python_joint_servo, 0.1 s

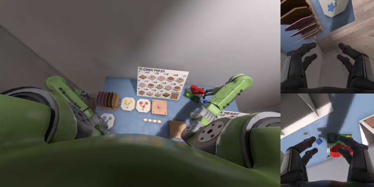R joints 43 13 29 65 129 136 21, 429 -523 962, 0 0 -100, 42 91 0, 59, tips 18 -37 147, 18 38 147, -18 37 146, -18 -36 146. L joints 53 -28 64 75 58 -146 -21, 291 473 992, -1 0 -100, -89 45 0, 58, tips 19 37 146, 18 -37 147, -18 -37 147, -18 37 146. Torso joints 842. Base. Camera 92 6 1666, 41 4 -91, 11 -99 0
right.servo_j([0.752, 0.221, 0.498, 1.142, 2.251, 2.376, 0.363])
right.gripper.move(0.059)
right.move_thumb(0.018, -0.037, 0.147)
right.move_index(0.018, 0.038, 0.147)
right.move_middle(-0.018, 0.037, 0.146)
right.move_ring(-0.018, -0.036, 0.146)
left.servo_j([0.918, -0.487, 1.123, 1.307, 1.013, -2.540, -0.369])
left.gripper.move(0.058)
left.move_thumb(0.019, 0.037, 0.146)
left.move_index(0.018, -0.037, 0.147)
left.move_middle(-0.018, -0.037, 0.147)
left.move_ring(-0.018, 0.037, 0.146)
torso.move(0.842)
base.move(0.000, 0.000, 0.000)

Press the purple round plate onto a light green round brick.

right.servo_j([0.769, 0.216, 0.564, 1.118, 2.178, 2.473, 0.274])
right.move_thumb(0.018, -0.038, 0.147)
right.move_index(0.018, 0.037, 0.147)
right.move_ring(-0.018, -0.037, 0.147)
left.gripper.move(0.057)
